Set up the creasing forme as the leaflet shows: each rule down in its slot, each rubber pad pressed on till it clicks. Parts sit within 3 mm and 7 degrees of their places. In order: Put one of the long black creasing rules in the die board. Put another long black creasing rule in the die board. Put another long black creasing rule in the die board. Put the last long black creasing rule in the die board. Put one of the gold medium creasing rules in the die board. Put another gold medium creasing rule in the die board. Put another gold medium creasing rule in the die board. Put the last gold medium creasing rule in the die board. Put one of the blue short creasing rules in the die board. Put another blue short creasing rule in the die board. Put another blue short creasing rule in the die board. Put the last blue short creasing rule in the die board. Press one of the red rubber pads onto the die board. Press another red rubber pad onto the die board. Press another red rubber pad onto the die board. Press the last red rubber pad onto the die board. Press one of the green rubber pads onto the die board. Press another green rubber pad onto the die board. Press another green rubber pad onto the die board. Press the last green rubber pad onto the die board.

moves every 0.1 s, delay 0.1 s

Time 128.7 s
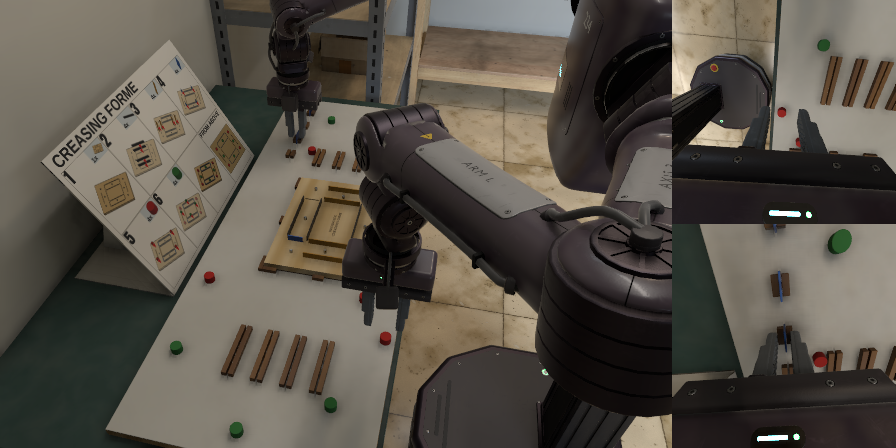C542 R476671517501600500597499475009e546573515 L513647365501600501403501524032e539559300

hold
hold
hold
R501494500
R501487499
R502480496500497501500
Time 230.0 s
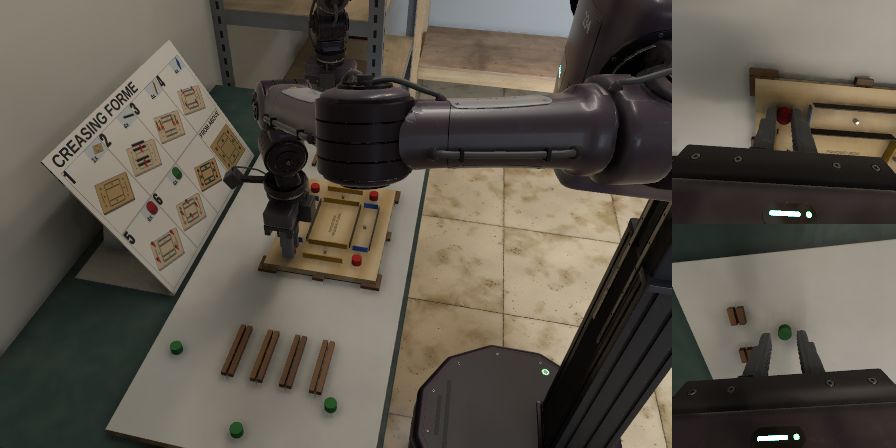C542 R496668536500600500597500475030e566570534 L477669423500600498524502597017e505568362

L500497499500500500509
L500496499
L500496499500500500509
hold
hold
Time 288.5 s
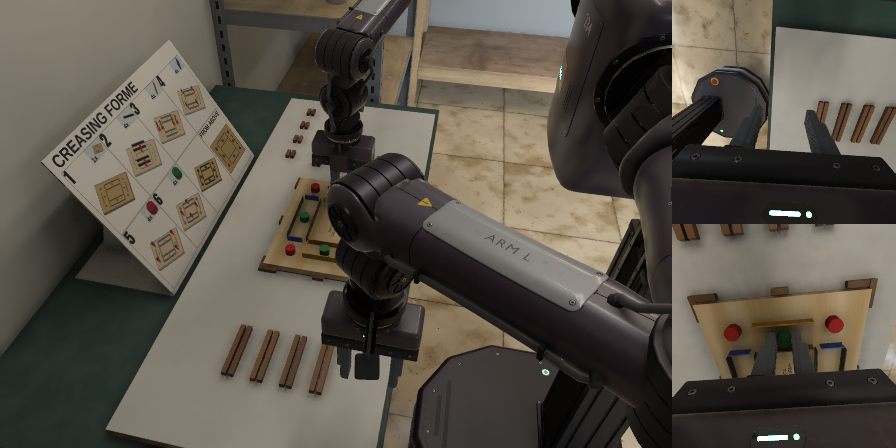C542 R501668460500600500597500475017e544569513 L507649346501600501403501524050e554568292

hold
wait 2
R502501501
R502502501
R502503501
R502503500
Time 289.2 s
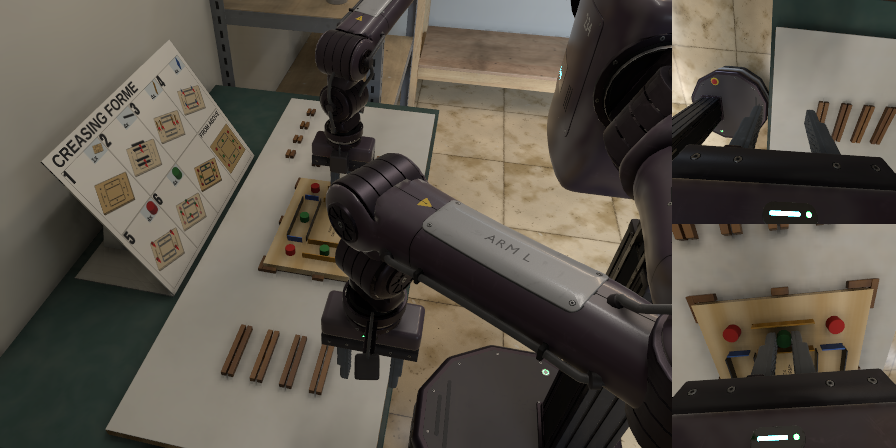C542 R501669460500600500597500475017e544570513 L507649346501600501403501524050e554568292

R502503500
R502504500
R502505500
R502507500
hold
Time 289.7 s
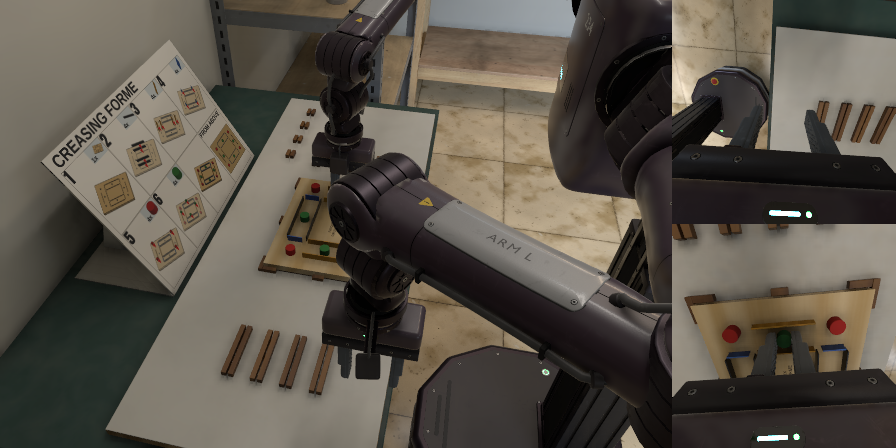C542 R501670460500600500597500475017e544570512 L507649346501600501403501524050e554567292

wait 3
R502505500
R502503501
R502502501
hold
R502501500
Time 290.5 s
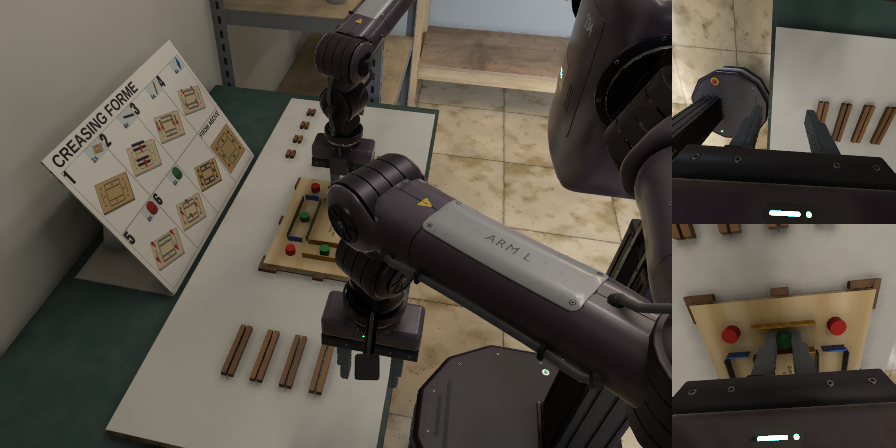C542 R501670460500600500597500475017e544570512 L507649346501600501403501524050e554568292

hold
hold
R502501500500500500509
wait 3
R502500501
R502499501500500500509
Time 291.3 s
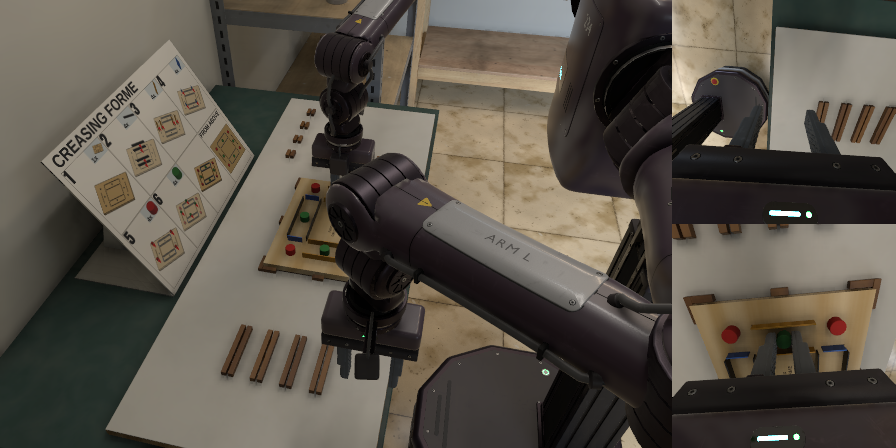C542 R501670460500600500597500475018e544570512 L507649346501600501403501524050e554568292

R502498501
R502497501
R501496501
R501496501
hold
hold
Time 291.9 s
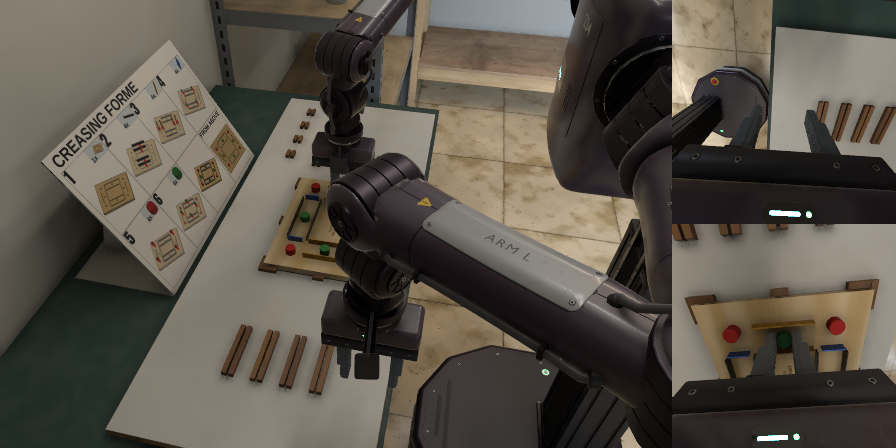C542 R501669460500600500597500475018e544570512 L507649346501600501403501524050e554568292

hold
hold
R501499500500500500515
R501499500500500500506
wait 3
R502499501
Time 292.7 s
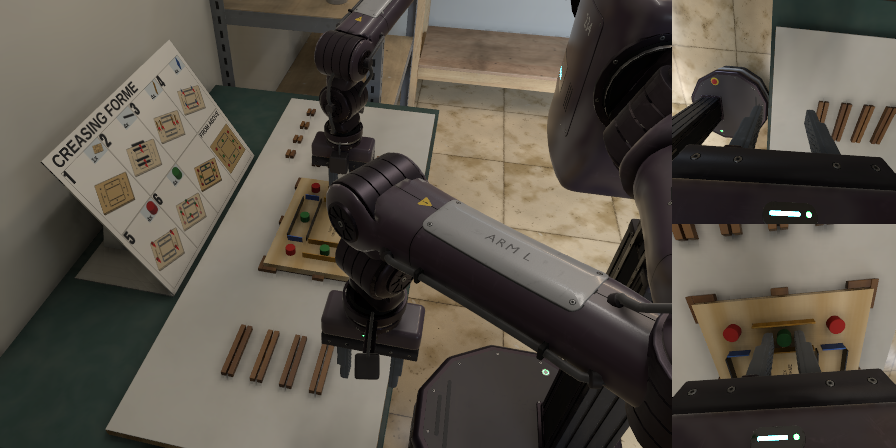C542 R501669460500600501597500475024e544570512 L507649346501600501403501524050e554568292

hold
hold
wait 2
R501494501
R502488501500500500526
R502485501
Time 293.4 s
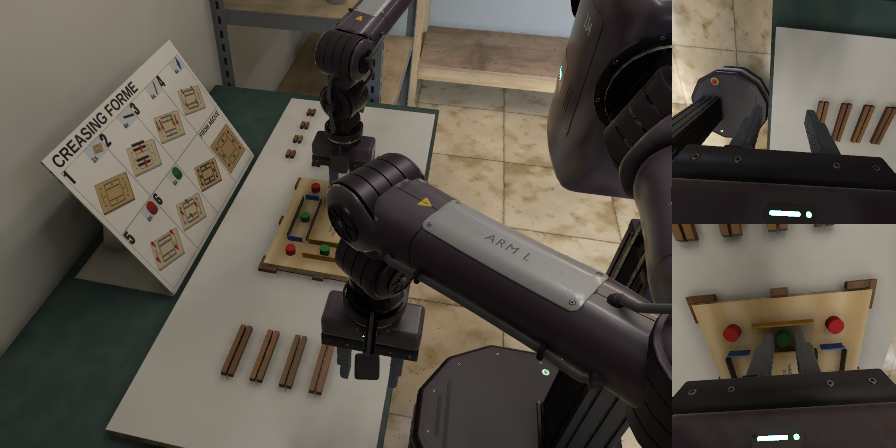C542 R501668460500600501597500475024e544569512 L507649346501600501403501524050e554568292

R503484503e502488503
R507481509e505479506 Le498498501
R511479517e511478514
R516481525
R521486531
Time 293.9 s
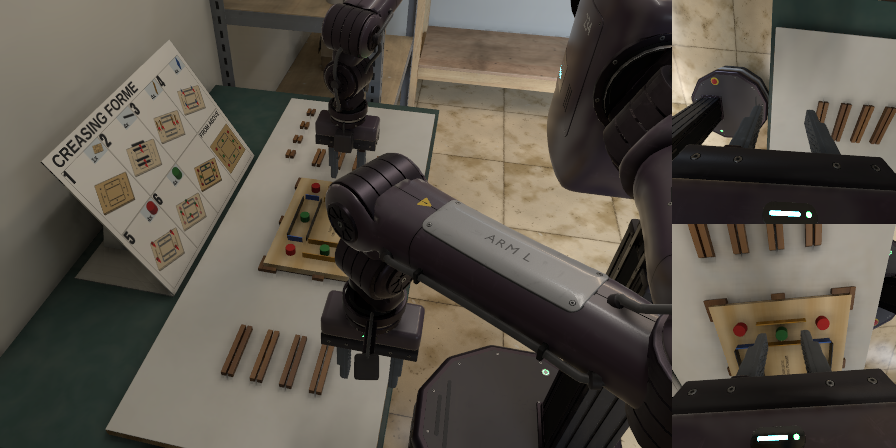C542 R504658464500600501597500475046e548561517 L506649346501600501403501524050e554567292

R522487533
R523487533e528491525
R523488532
R523489531
R523491532e532495520
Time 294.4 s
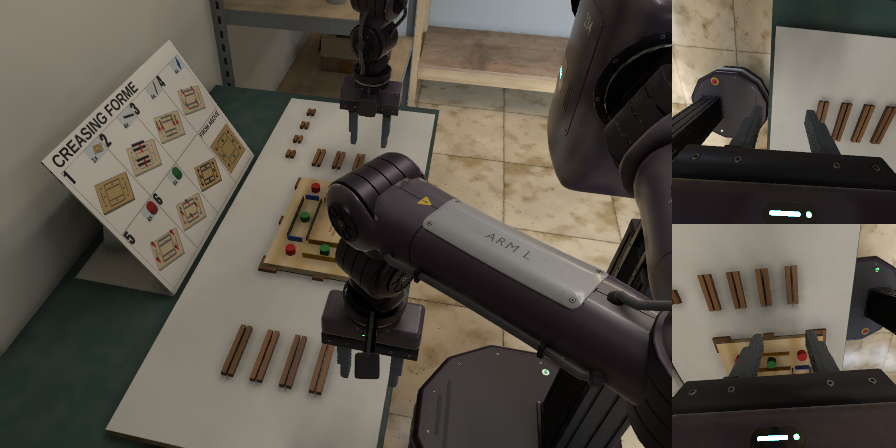C542 R516651481500600500597500475050e564556531 L507649346501600501403501524050e554567292

R523492533e534491517
R524493534
R525494533
R522496529e534504513
R519498526500500500500
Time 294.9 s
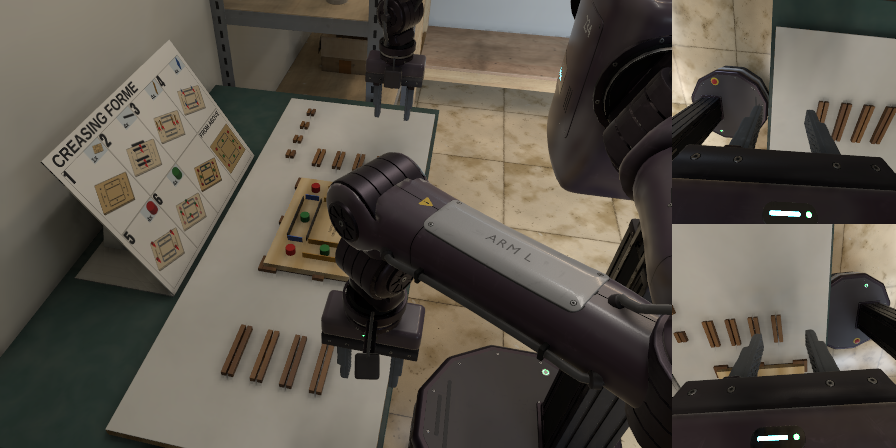C542 R529647499500600500597500475050e585556542 L507649346501600501403501524050e554568292

R514498520
R511499514
R506500507
hold
hold
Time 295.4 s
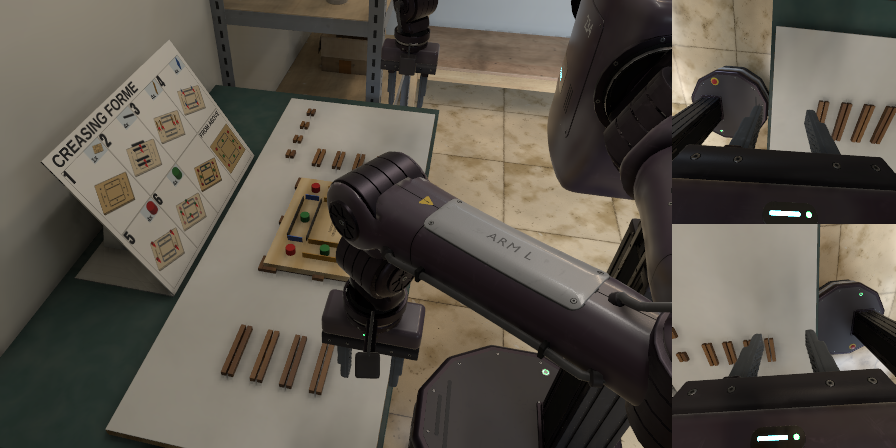C542 R536646509500600500597500475050e597559545 L507649346501600501403501524050e554568292

R501499500
hold
hold
hold
hold
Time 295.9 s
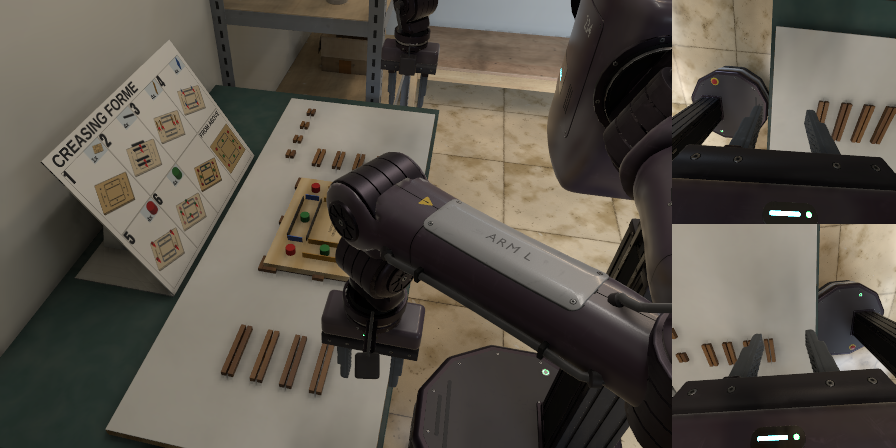C542 R536646509500600500597500475050e597558545 L507649346501600501403501524050e554568292

hold
hold
hold
hold
hold
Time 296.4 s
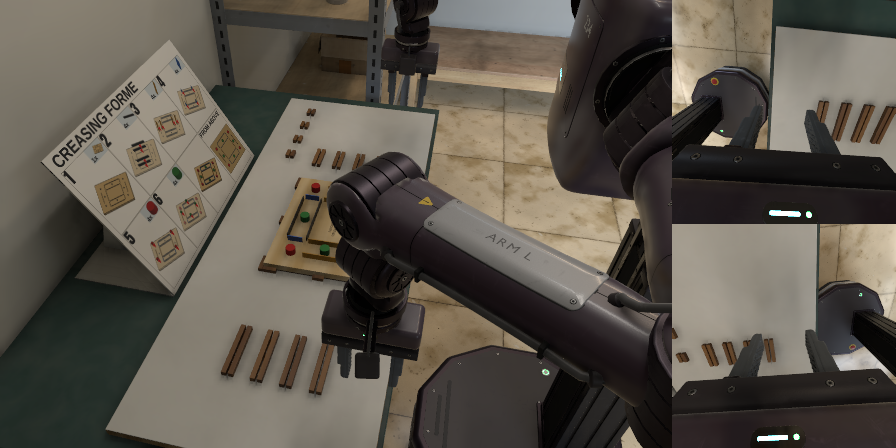C542 R536646509500600500597500475050e597558545 L507649346501600501403501524050e554568292

done
